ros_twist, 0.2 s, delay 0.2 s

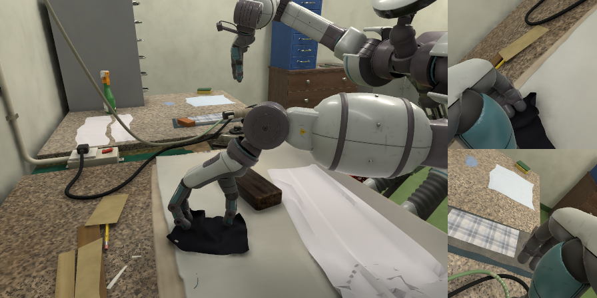R 646 -306 233, -1 1 -100, -23 -97 -1, 52, tips 22 21 153, 30 94 154, 6 94 154. L 936 306 22, 2 1 -100, -94 33 -2, 67, tips 21 -14 154, 30 -101 155, 6 -102 155. Camera 1053 833 402, -27 -89 -37, -96 29 -2

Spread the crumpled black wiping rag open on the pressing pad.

right_twist: {linear: {x: 0.000, y: 0.000, z: 0.000}, angular: {x: 0.00, y: 0.00, z: 0.00}}
right_gripper: {position: 0.053}
right_thumb: {thumb_x: 0.000, thumb_y: 0.000, thumb_z: 0.000}
right_index: {index_x: 0.000, index_y: 0.000, index_z: 0.000}
right_middle: {middle_x: 0.000, middle_y: 0.000, middle_z: 0.000}
left_twist: {linear: {x: -0.001, y: 0.000, z: -0.004}, angular: {x: 0.00, y: 0.00, z: 0.00}}
left_gripper: {position: 0.068}
left_thumb: {thumb_x: -0.001, thumb_y: 0.001, thumb_z: 0.005}
left_index: {index_x: 0.000, index_y: 0.000, index_z: 0.000}
left_middle: {middle_x: 0.000, middle_y: 0.000, middle_z: 0.000}
